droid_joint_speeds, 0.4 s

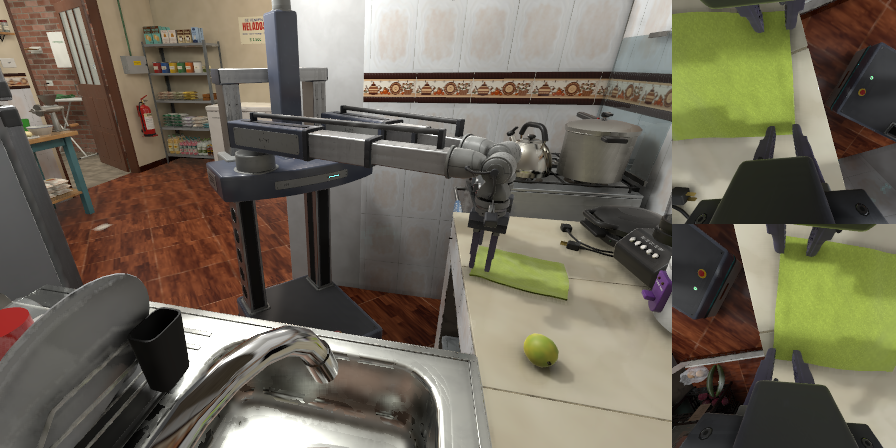R joints -25 174 174 0 -90 -96, 732 140 30, 0 -1 -100, 86 51 0, 24. L joints 8 95 125 0 -90 -67, 664 257 30, 0 0 -100, -86 -51 0, 24. Torso joints 600. Camera 1167 -526 474, -78 47 -42, 52 86 -1

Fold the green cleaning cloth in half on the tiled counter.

[0.00, 0.000, 0.000, 0.00, 0.00, 0.00, 0.70, 0.00, 0.000, 0.000, 0.00, 0.00, 0.00, 0.70, -0.027]
